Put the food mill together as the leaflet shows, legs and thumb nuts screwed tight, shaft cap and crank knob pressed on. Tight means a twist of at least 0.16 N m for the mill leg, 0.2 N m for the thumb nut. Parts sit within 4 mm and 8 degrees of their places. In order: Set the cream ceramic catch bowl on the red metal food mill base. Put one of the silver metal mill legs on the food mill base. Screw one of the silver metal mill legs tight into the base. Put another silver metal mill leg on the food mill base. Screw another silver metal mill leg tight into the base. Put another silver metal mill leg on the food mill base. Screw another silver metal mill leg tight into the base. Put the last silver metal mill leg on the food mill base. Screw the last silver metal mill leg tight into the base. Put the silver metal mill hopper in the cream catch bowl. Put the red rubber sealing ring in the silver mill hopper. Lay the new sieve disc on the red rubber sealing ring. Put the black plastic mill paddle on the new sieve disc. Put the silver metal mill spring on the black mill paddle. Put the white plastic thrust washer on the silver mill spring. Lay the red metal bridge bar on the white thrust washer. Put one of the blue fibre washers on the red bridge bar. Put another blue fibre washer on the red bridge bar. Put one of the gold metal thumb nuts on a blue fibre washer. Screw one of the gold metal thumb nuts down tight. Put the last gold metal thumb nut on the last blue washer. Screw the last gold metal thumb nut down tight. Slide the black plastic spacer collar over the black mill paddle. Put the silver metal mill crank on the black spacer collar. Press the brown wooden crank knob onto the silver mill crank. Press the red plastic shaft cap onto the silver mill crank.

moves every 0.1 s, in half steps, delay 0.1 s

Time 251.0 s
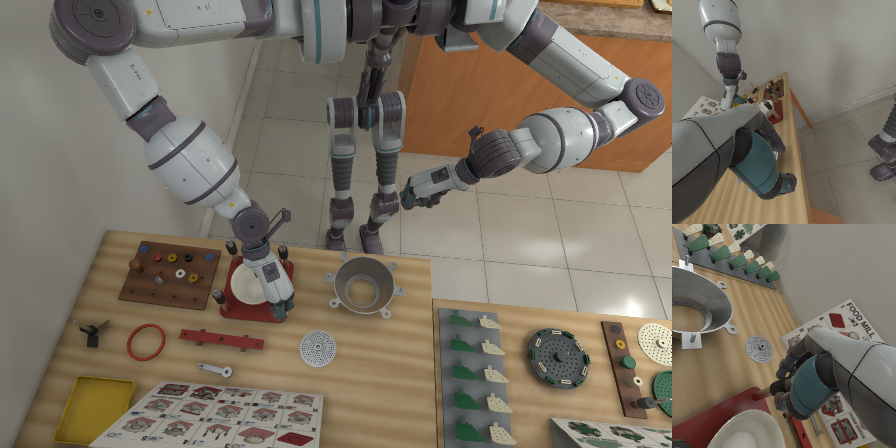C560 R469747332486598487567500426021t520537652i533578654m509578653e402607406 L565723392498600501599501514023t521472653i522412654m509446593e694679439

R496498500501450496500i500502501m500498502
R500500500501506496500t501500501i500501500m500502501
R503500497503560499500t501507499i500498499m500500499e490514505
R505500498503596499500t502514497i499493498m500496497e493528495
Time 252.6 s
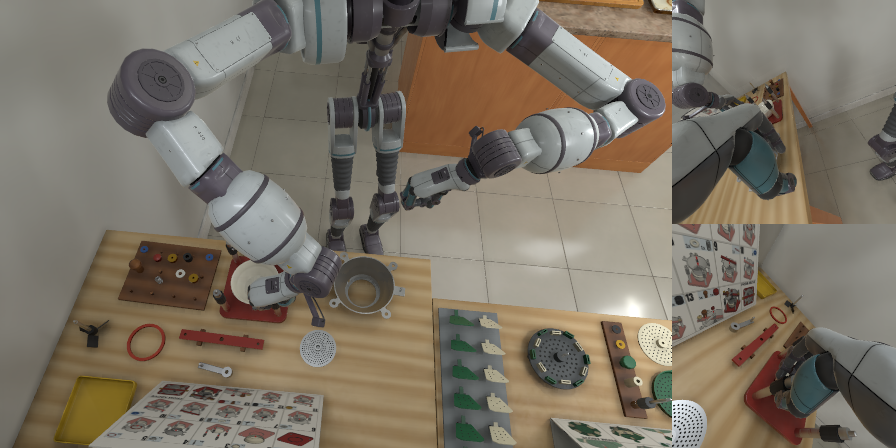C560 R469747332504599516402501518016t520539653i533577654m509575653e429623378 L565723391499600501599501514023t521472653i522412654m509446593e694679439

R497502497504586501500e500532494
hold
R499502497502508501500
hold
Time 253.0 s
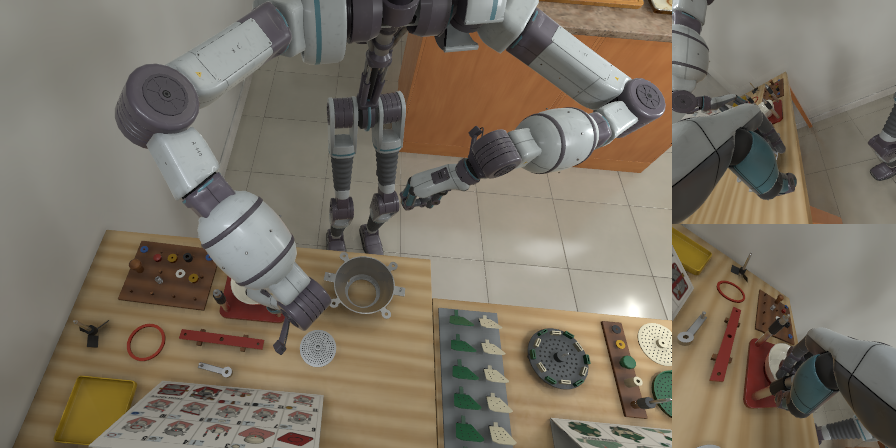C560 R468747332510598515415500553016t519539653i533577654m509575653e429627377 L565723392499600501599501514023t521472653i522412654m509446593e694679439

hold
R500500500
hold
Rt505512497m500497498
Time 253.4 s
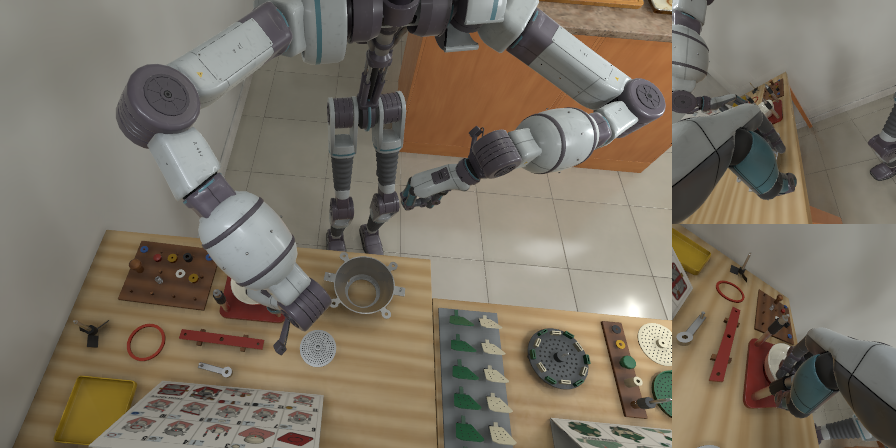C560 R469747332509598515416500554016t520539653i533577654m509575653e429627377 L565723391498600501599501514023t521472653i522412654m509446593e694679439

hold
R500500500
hold
hold
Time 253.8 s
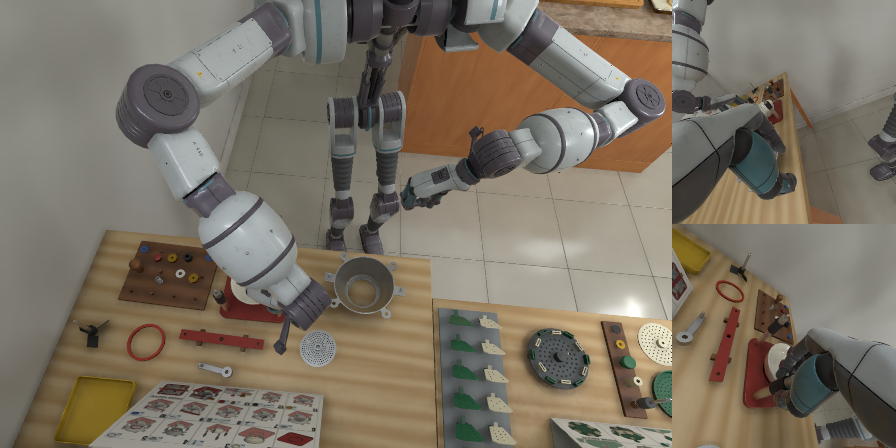C560 R469747332509598515416500554016t521539653i533577655m509575653e429627377 L565723391498600501599501514023t521472653i522412654m509446593e694679439

hold
R499500497500502500500t503509498i500495498m500498499
R497502497500496500500t501503500i500498500m500499500
R498502495498456499500t500499500i500501500m500501500
R501502496499410497500
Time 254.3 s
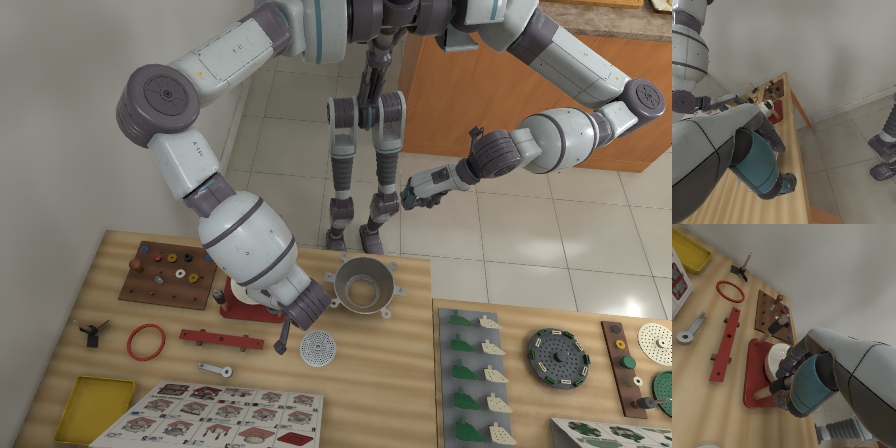C560 R468747331508598515411500545018t520538653i534578655m509575653e429626377 L565723391498600501599501514023t521472653i522412654m509446593e694679439

R505502498498380499500t501500500i500501500m500501500e496464511
R506500500498374499500t500500499i500502500m500501500
R505500504498374499500t500499500i500502500m500501500
R504500506498374499500m500501499
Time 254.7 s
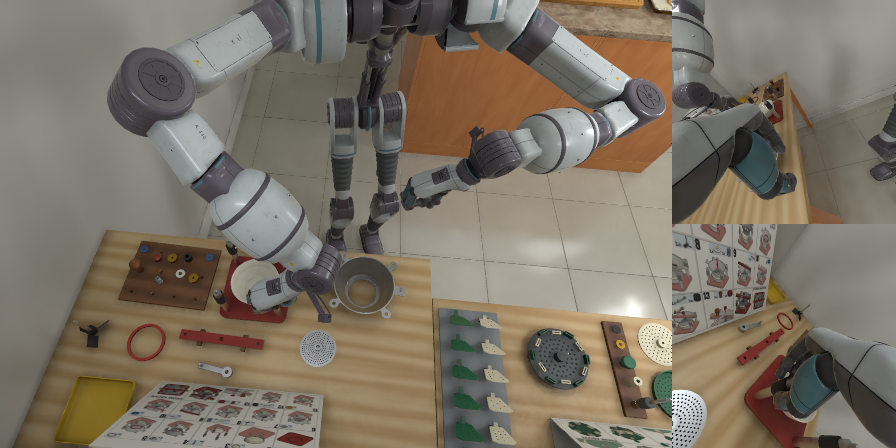C560 R469747331494598517407501464022t521536653i533580655m509578654e427619380 L565723391498600501599501514023t521472653i522412654m509446593e694679439

R504500506497374497500t500499500
R504498506497374497500
R502498507498374495500
R500500506498376495500t500501500
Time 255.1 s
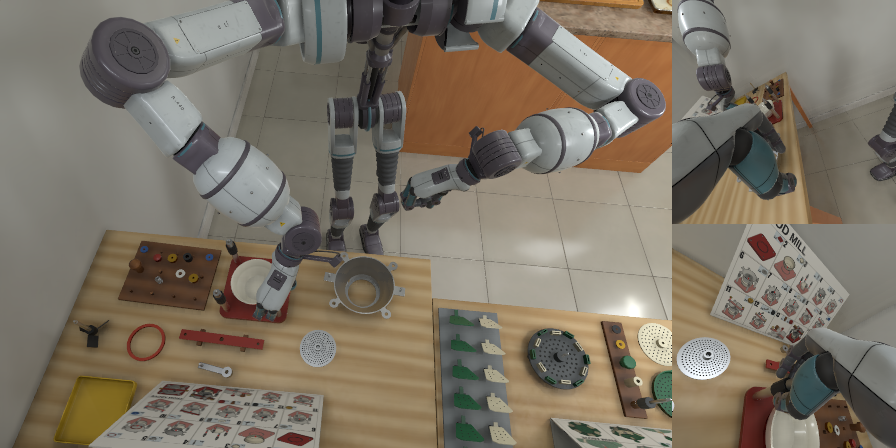C560 R469747331483598507468501405023t521535653i533580655m509578653e414614392 L565723391498600501599502514023t521472653i522412654m509446593e694679439

R498500506498380495500i500501500e417494588
R496500505498384495500m500501501
R495498502500386496500
R493498502500390496500
